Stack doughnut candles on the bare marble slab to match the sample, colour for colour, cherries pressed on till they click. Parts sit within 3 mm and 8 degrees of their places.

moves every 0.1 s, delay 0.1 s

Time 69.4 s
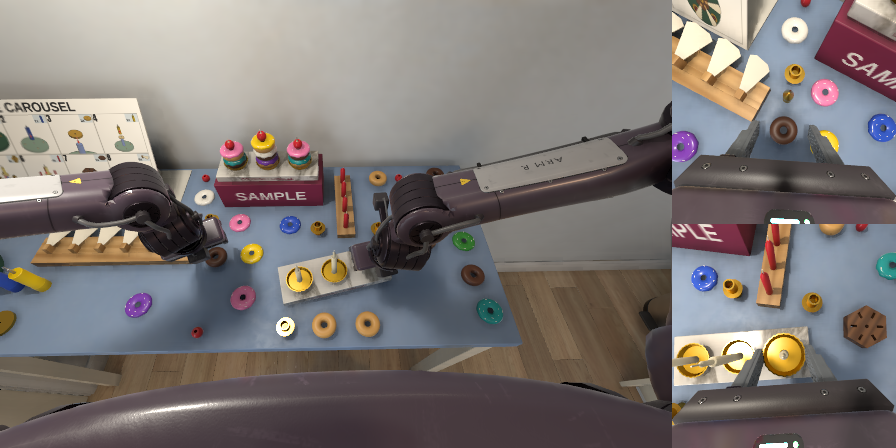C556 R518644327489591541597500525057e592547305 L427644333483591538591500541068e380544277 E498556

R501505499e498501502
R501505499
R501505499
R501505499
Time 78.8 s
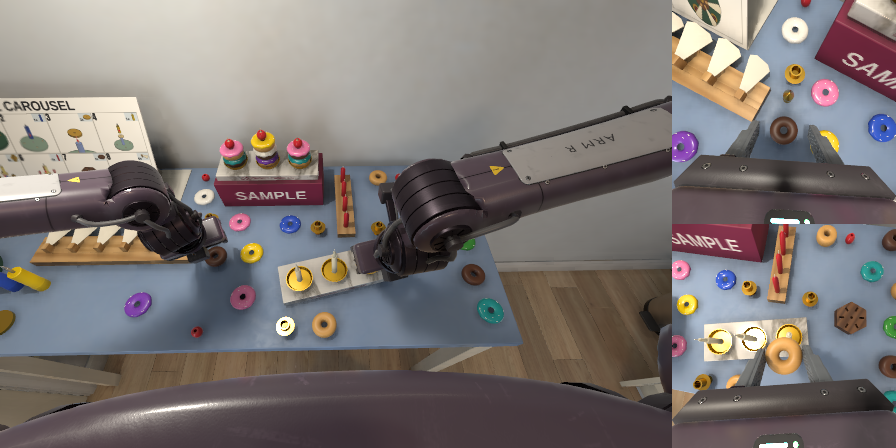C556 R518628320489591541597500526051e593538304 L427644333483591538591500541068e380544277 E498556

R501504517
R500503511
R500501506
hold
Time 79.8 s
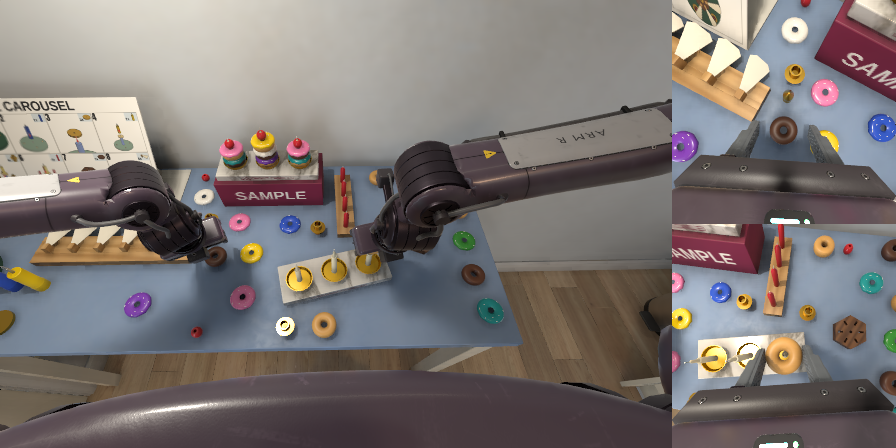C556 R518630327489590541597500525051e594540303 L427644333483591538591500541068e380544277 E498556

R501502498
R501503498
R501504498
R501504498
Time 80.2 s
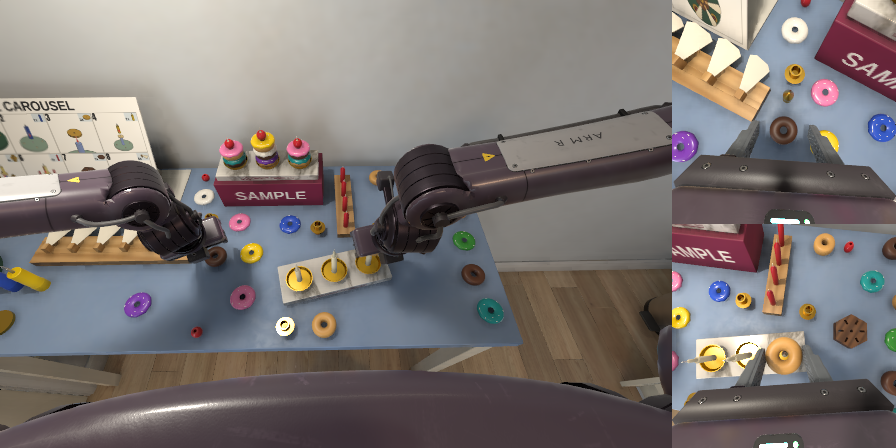C556 R518631327489590541597500525051e594541303 L427644333483591538591500541068e380544277 E498556

R500505499
R500505499
R500505499
R500505499
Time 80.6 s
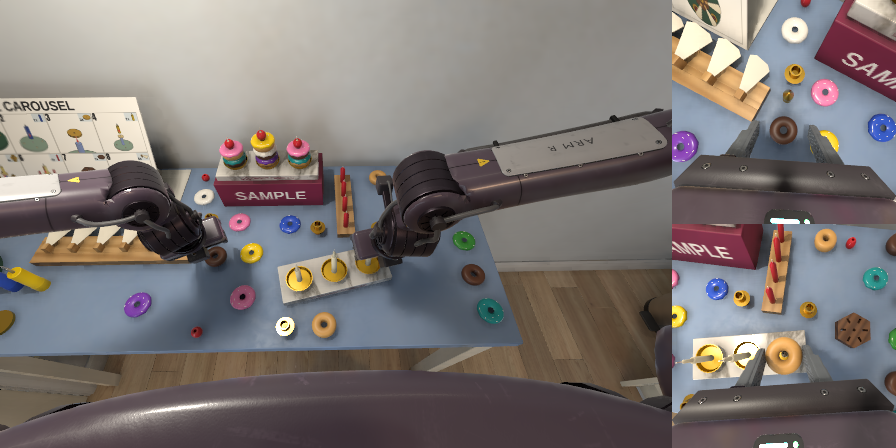C556 R518633327489590541597500525051e594542304 L427644333483591538591500541068e380544277 E498556

R500505499
R501505499
R501505499e498500501
R501505499
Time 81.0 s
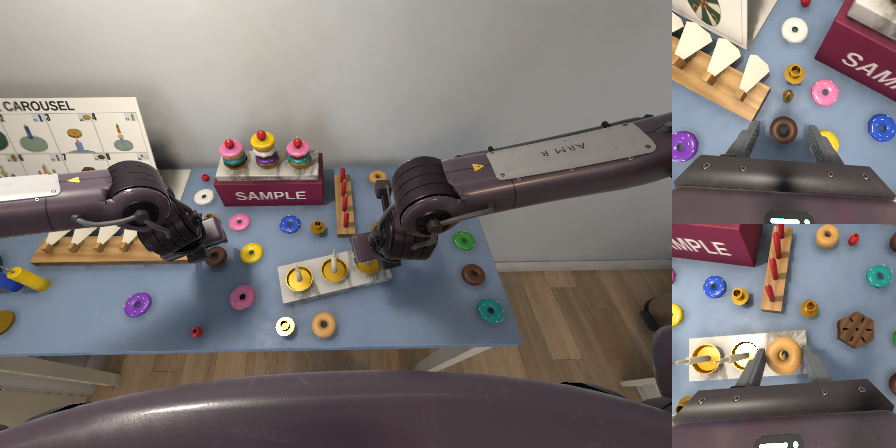C556 R518636327489590541597500525051e594544304 L427644333483591538591500541068e380544277 E498556

R501504499
R501504499
R501505499
R501505499
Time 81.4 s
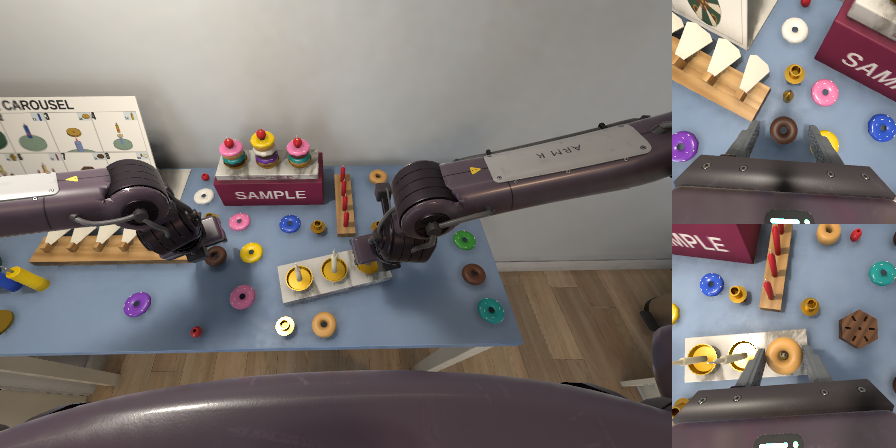C556 R518638327489590541597500525051e593544304 L427643333483591538591500541068e380544276 E498556

R501505499
R501505499
R500505499
R500505499
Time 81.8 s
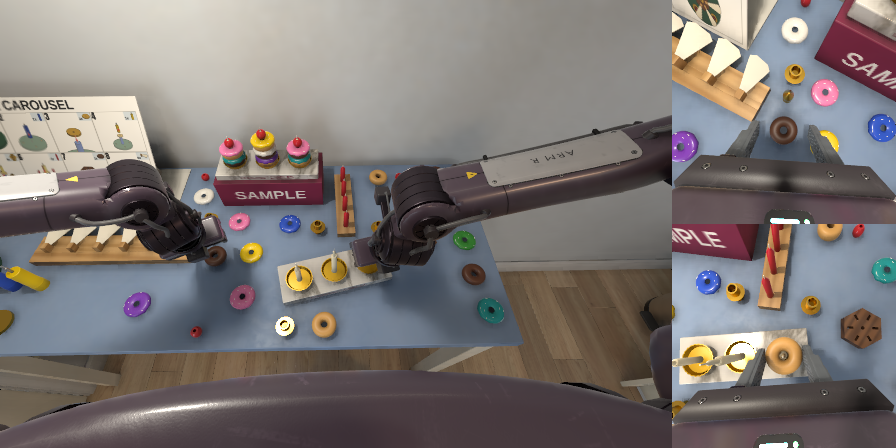C556 R518640327489590541597500525051e593545305 L427643333483591538591500541068e380544276 E498556

R500505499
R501505499
R501505499
R500505499
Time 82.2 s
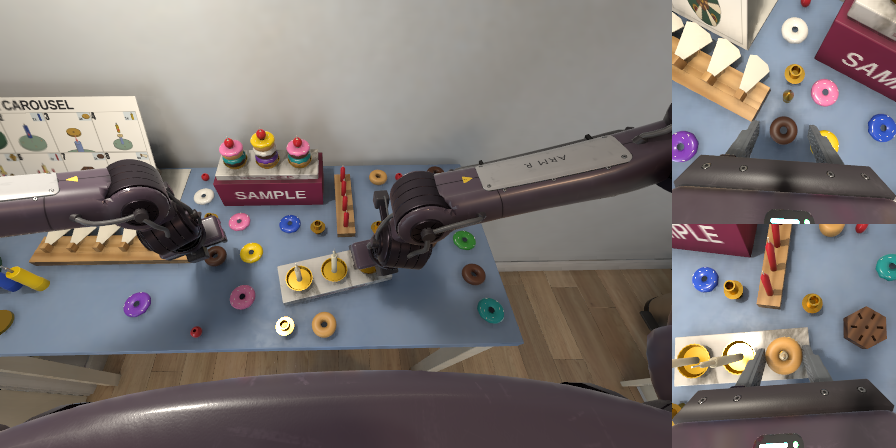C556 R518643327489590541597500525051e593547305 L427643333483591538591500541068e380544276 E498556

R500505498
R501505498
R501505499
R501505499
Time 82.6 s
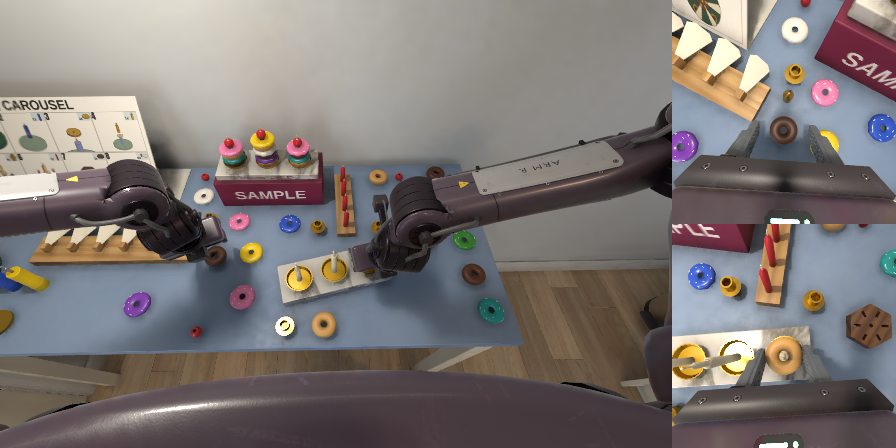C556 R518645327489590541597500525051e592548305 L427643333483591538591500541068e380544276 E498556

R500505499
R500505499
R500504499
R500503499
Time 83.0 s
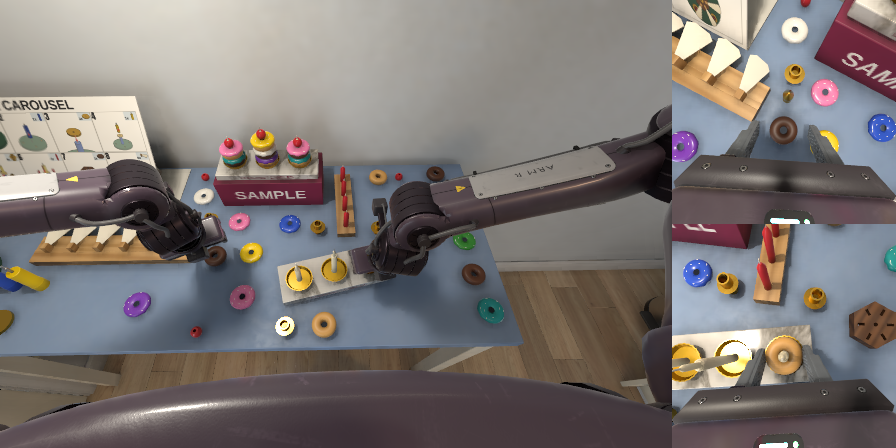C556 R518648327489590541597500525051e592550305 L427643333483591538591500541068e380544276 E498556

R501502499
R501502499
hold
R501502499
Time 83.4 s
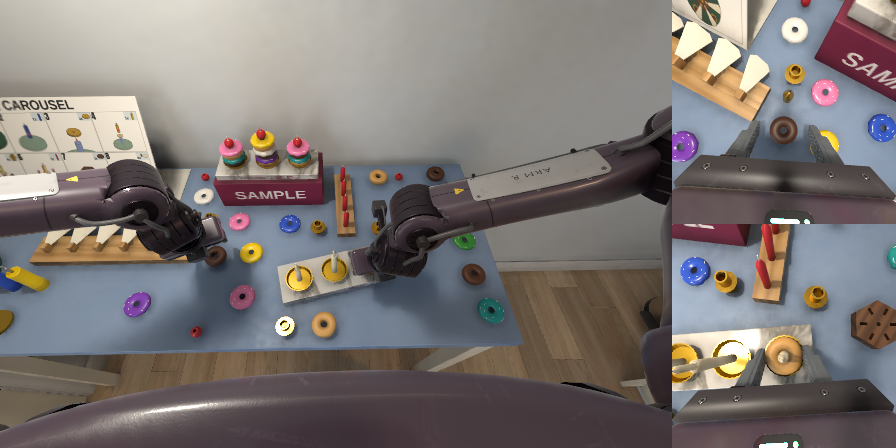C556 R518649327489590541597500525051e592551306 L427643333483591538591500541068e380544276 E498556

hold
R501499499
hold
hold
hold
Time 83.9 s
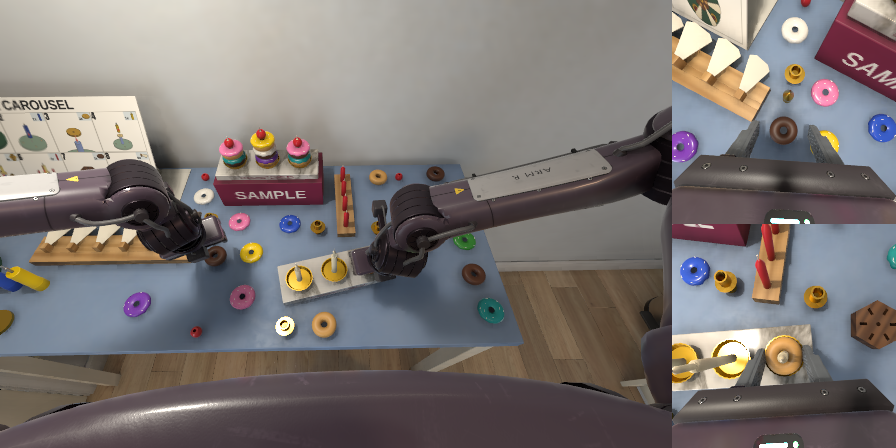C556 R518649327489590541597500525051e592551305 L427643333483591538591500541068e380544276 E498556

hold
R500500499
R500500499500500500515
R500500499500500500511
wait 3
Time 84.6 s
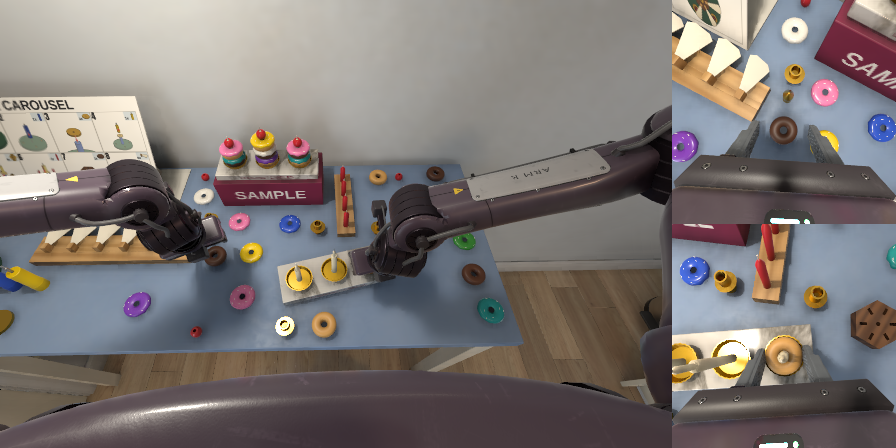C556 R518649327489590541597500525053e592551306 L427643333483591538591500541068e380544276 E498556

hold
R501498499
R501496499
R500492499
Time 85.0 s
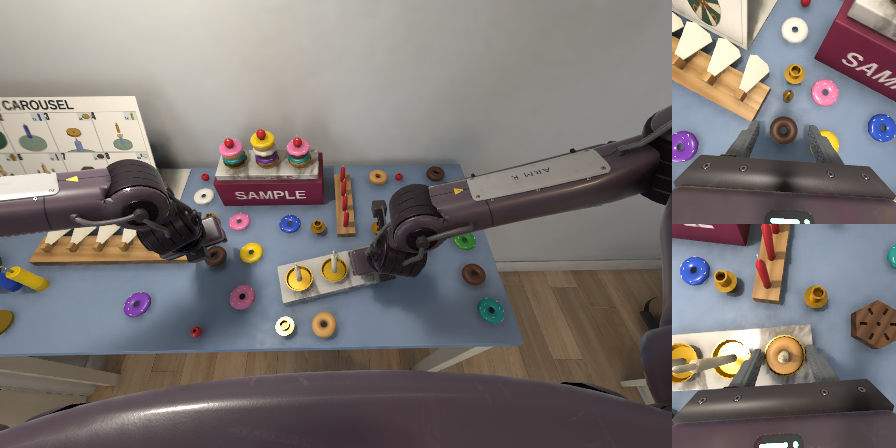C556 R518649327489591541597500525062e592551305 L427643333483591538591500541068e380544276 E498556

R500487498
R501482497
R502475497
R504470499
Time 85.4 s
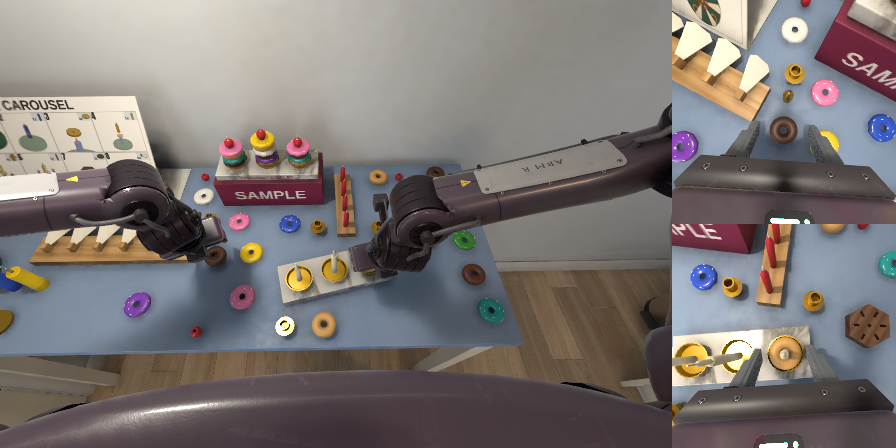C556 R518643326489590541597500525062e593548305 L427643333483591538591500541068e380544276 E498556

R508467504
R514468512
R522477523
R528487532500499500500e525494479
